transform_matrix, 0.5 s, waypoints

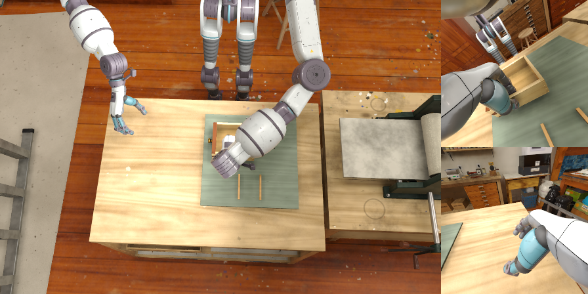R 560 -334 121, 22 51 -83, 91 -42 -1, 82, tips 21 6 153, 30 109 155, 6 109 155. L 651 80 67, 2 1 -100, 100 9 2, 2, tips 20 -47 153, 27 -69 155, 7 -71 154. Base. Camera 1197 116 1636, -34 -5 -94, -11 99 -2
right matrix: 0.352 0.909 0.222 0.560 0.750 -0.416 0.514 -0.334 0.560 -0.014 -0.828 0.121; gripper: 0.082; thumb: 0.021 0.006 0.153; index: 0.030 0.109 0.155; middle: 0.006 0.109 0.155
left matrix: -0.088 0.996 0.021 0.651 0.996 0.087 0.015 0.080 0.013 0.023 -1.000 0.067; gripper: 0.002; thumb: 0.020 -0.047 0.153; index: 0.027 -0.069 0.155; middle: 0.007 -0.071 0.154
base: 0.000 0.000 0.000

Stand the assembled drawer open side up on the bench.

right matrix: 0.350 0.910 0.224 0.560 0.750 -0.415 0.515 -0.334 0.561 -0.013 -0.827 0.122; gripper: 0.083; index: 0.030 0.110 0.154; middle: 0.006 0.109 0.154
left matrix: -0.088 0.996 -0.019 0.653 0.996 0.088 0.013 0.079 0.014 -0.017 -1.000 0.053; gripper: 0.000; thumb: 0.026 -0.084 0.135; index: 0.029 -0.043 0.142; middle: 0.007 -0.058 0.147
